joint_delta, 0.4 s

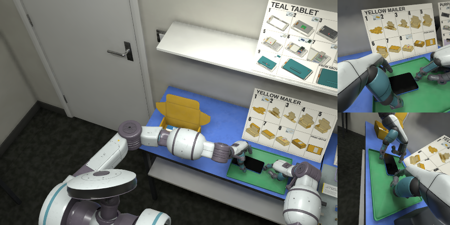R joints 71 82 -34 84 114 -68 -57, 670 -626 816, 0 0 -100, 65 76 0, 0, tips 44 96 117, 40 136 150, 7 50 80. L joints 119 -9 -90 81 44 -68 102, 713 -459 841, -1 -42 -91, -100 6 -2, 63, tips 21 -1 153, 22 -115 155, 8 -54 93. Torso joints 281. Base. Camera -277 -493 2487, 56 25 -79, 34 -94 -6

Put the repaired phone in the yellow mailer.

R501499500500498499501500t500500500i501501499m500500500 L491504496502493507498501t500500500i500500500m500500500 B500500500
